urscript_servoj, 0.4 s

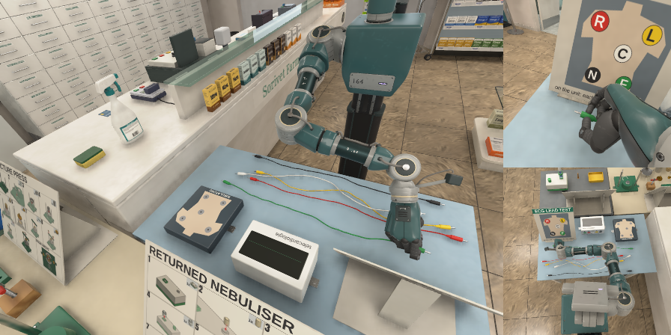R joints 66 0 -97 87 23 -66 114, 501 259 46, 2 43 -90, 100 -5 0, 0, tips 18 37 106, 19 58 107, 6 45 63, -10 43 56, -22 42 51. Torso joints 708. Base. Camera 965 116 669, -61 -45 -66, -51 85 -12
servoj([1.1517, 0.0071, -1.6946, 1.5216, 0.4062, -1.1548, 1.9839])
rq_move(255)
set_thumb([0.018, 0.037, 0.106])
set_index([0.019, 0.058, 0.107])
set_middle([0.006, 0.045, 0.063])
set_ring([-0.010, 0.043, 0.056])
set_little([-0.022, 0.042, 0.051])
set_torso([0.708])
set_base([0.000, 0.000, 0.0000])

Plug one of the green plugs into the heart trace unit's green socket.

servoj([1.1207, 0.0648, -1.6596, 1.5920, 0.3931, -1.2613, 2.1037])
set_thumb([0.020, 0.051, 0.098])
set_index([0.021, 0.044, 0.099])
set_middle([0.006, 0.044, 0.063])
set_little([-0.021, 0.042, 0.050])
set_torso([0.709])
